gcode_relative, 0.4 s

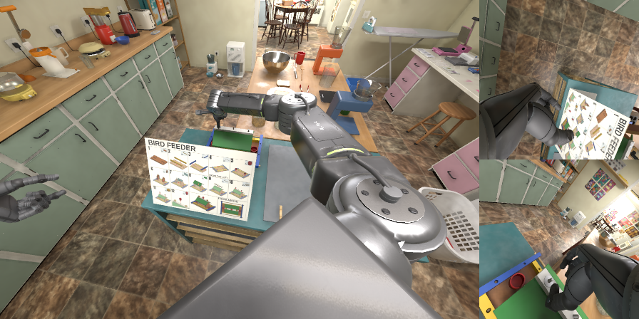R 682 -315 177, 0 0 -100, 86 -50 0, 18, tips 14 18 90, 14 61 92, 5 36 62, -8 34 55, -18 33 50. L 505 202 355, 22 -89 -40, 2 -41 91, 25, tips 13 -13 105, 13 -66 106, 6 -37 62, -8 -34 56, -18 -33 50. Base. Head -35 52. Camera 116 -43 684, 50 -35 -79, -57 -82 0

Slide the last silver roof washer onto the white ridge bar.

T1 G91 G1 X-0.6 Y-1.2 Z8.0 A0.0 B0.0 C0.0 S18.3
T2 G91 G1 X0.0 Y0.0 Z0.0 A0.0 B0.0 C0.0 S25.4
